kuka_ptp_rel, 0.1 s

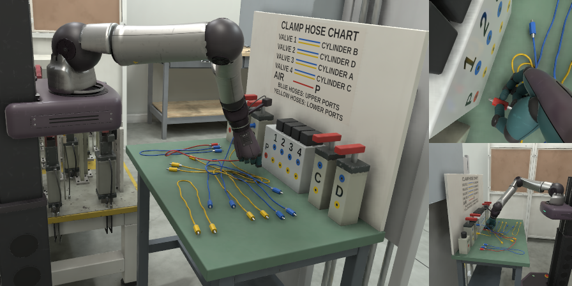R joints 41 83 57 94 69 -52 -2, 621 -6 900, 50 46 -73, -9 -81 -57, 0, tips 18 38 107, 18 61 108, 6 45 63, -10 43 56, -22 42 51. Torso joints 846. Base. Camera -162 -1027 1393, 49 81 -33, 86 -50 7

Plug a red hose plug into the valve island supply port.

PTP_REL {A1 0.10, A2 -0.06, A3 0.09, A4 -0.07, A5 -0.36, A6 0.40, A7 -0.05}
GRIP(0.0)
